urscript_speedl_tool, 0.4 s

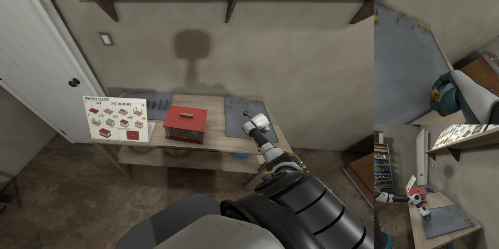R 478 692 549, 1 100 0, 82 -1 58, 22, tips 15 30 124, 24 67 125, 6 67 125, -10 43 57, -22 41 52. Base. Camera 736, 0 74 67, 100 0 0

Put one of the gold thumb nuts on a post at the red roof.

speedl(in_tool([0.084, -0.140, -0.089, 0.01, 0.03, -0.42]), a=5)
rq_move(236)
set_thumb([0.000, 0.000, 0.000])
set_index([-0.002, -0.002, -0.001])
set_middle([0.000, 0.000, 0.000])
set_ring([0.000, 0.000, 0.000])
set_little([0.000, 0.000, 0.000])
set_base([0.000, 0.000, 0.000])
